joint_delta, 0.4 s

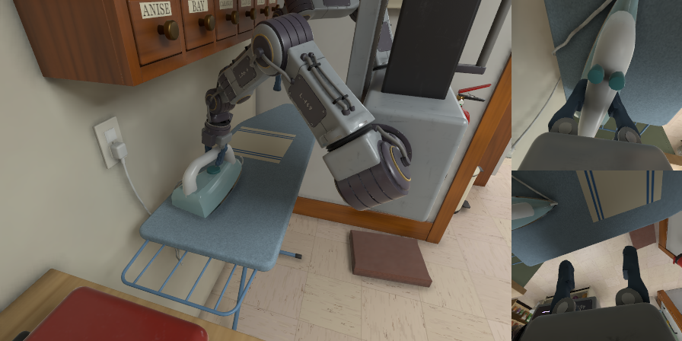R joints 160 27 43 102 77 -56 -35, 345 -224 1165, 0 0 -100, 0 -100 0, 72. L joints 138 -14 27 87 19 -39 -81, 451 40 1005, 18 2 -98, -98 12 -18, 20. Torso joints 494. Base. Camera 55 636 1412, 34 -77 -54, -91 -41 0

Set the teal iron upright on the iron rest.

R491503502499497509520500 L566560503577552487607480 B500500500
